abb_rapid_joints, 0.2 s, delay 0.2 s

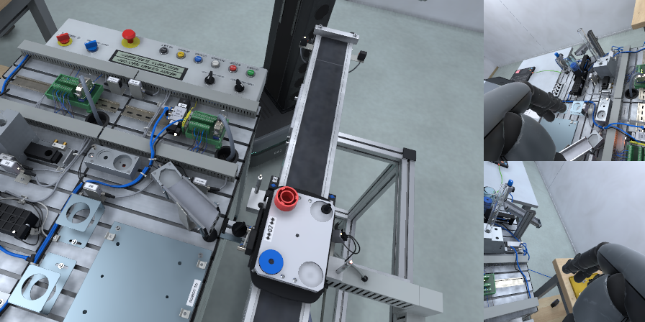R joints 95 45 -60 82 -111 88 -125, 606 3 1234, 0 0 -100, 100 0 0, 96, tips 17 -13 122, 29 106 124, 6 107 125, -18 107 121. L joints -7 71 48 129 82 -100 23, 416 442 1239, 0 0 -100, -100 0 0, 96, tips 17 13 122, 29 -106 123, 6 -107 125, -13 -39 71. Torso joints 714. Camera 710 879 1514, -31 -42 -85, -87 49 8
T_ROB_R: MoveAbsJ [95.1,45.4,-60.2,82.4,-110.7,87.6,-124.6], vmax, fine, tool0;
T_ROB_R: g_MoveTo 96.0;
T_ROB_R: Set_thumb [16.8,-12.7,121.9];
T_ROB_R: Set_index [29.1,105.9,123.5];
T_ROB_R: Set_middle [5.6,107.0,124.6];
T_ROB_R: Set_ring [-18.0,106.8,121.1];
T_ROB_L: MoveAbsJ [-7.4,71.0,48.1,128.7,82.1,-99.7,22.7], vmax, fine, tool0;
T_ROB_L: g_MoveTo 96.0;
T_ROB_L: Set_thumb [16.8,12.9,121.9];
T_ROB_L: Set_index [29.1,-106.0,123.5];
T_ROB_L: Set_middle [5.6,-106.9,124.6];
T_ROB_L: Set_ring [-12.9,-39.3,71.3];
Set_torso [713.6];

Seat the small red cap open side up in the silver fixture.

T_ROB_L: MoveAbsJ [-7.6,71.0,48.1,128.0,81.5,-99.6,22.4], vmax, fine, tool0;
T_ROB_L: g_MoveTo 93.9;
T_ROB_L: Set_thumb [16.8,8.0,123.3];
T_ROB_L: Set_index [29.1,-104.0,124.0];
T_ROB_L: Set_middle [5.6,-104.4,124.6];
T_ROB_L: Set_ring [-12.9,-40.4,66.9];
